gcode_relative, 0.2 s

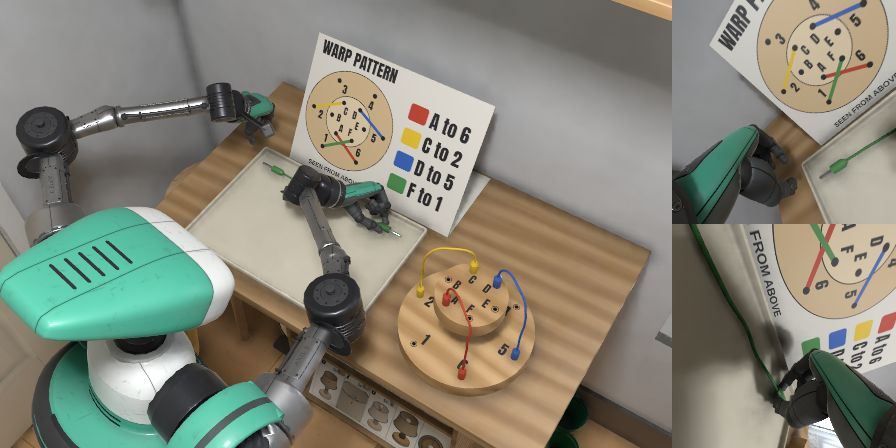R 651 46 22, 12 -65 -75, 98 18 0, 1, tips 15 35 123, 16 59 125, 6 44 65, -10 41 58, -21 40 53. L 599 374 100, -4 17 -98, -98 -21 0, 11, tips 15 -28 125, 15 -66 126, 6 -43 74, -10 -40 66, -21 -39 59. Base. Camera -52 -639 1356, 38 45 -80, 72 -69 -5

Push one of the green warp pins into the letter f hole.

T1 G91 G1 X0.0 Y0.0 Z0.0 A0.0 B0.0 C0.0 S0.0
T1 M100 (thumb) -0.3 -4.1 1.7
T1 M100 (index) -1.1 3.7 1.4
T1 M100 (middle) 0.0 0.0 -0.9
T1 M100 (ring) 0.1 0.4 -1.0
T1 M100 (little) -0.3 1.0 -1.1
T2 G91 G1 X0.0 Y0.0 Z0.0 A0.0 B0.0 C0.0 S11.2
